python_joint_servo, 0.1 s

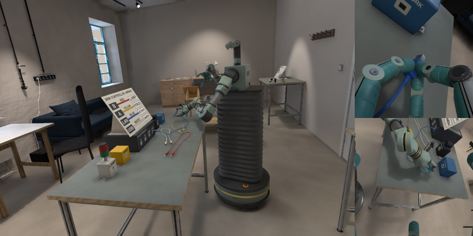R joints 53 43 -22 129 -100 93 -130, 379 -84 340, 3 87 -49, 100 -3 1, 142, tips 0 -82 147, 71 41 147, -71 41 147. L joints 24 35 -47 119 17 -97 -106, 557 235 57, 85 19 -50, 53 -25 81, 5, tips 0 10 144, 11 -1 145, -11 -1 145. Torso joints 421. Base. Camera -360 1867 546, 47 -84 -27, -88 -46 -9
right.servo_j([0.929, 0.754, -0.391, 2.254, -1.753, 1.620, -2.270])
right.gripper.move(0.142)
right.move_thumb(0.000, -0.082, 0.147)
right.move_index(0.071, 0.041, 0.147)
right.move_middle(-0.071, 0.041, 0.147)
left.servo_j([0.426, 0.613, -0.824, 2.083, 0.300, -1.691, -1.852])
left.gripper.move(0.005)
left.move_thumb(0.000, 0.010, 0.144)
left.move_index(0.011, -0.001, 0.145)
left.move_middle(-0.011, -0.001, 0.145)
torso.move(0.421)
base.move(0.000, 0.000, 0.000)

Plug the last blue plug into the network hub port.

left.servo_j([0.456, 0.548, -0.893, 2.021, 0.180, -1.887, -1.927])
left.gripper.move(0.010)
left.move_thumb(0.000, -0.006, 0.134)
left.move_index(-0.014, 0.009, 0.126)
left.move_middle(0.014, 0.010, 0.127)
